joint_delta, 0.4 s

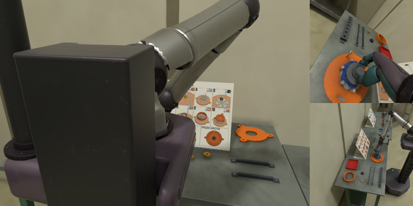R joints 32 72 39 113 11 1 -102, 427 135 90, 0 0 -100, 29 96 -1, 23, tips 15 27 124, 25 64 126, 6 65 125, -10 42 56, -22 42 51. Torso joints 915. Base. Camera -351 -159 586, 89 27 -36, 28 -96 -1

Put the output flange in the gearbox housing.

R499517497492494494496485t503528490i497483494m500488495r500500500l501499501 B500500500
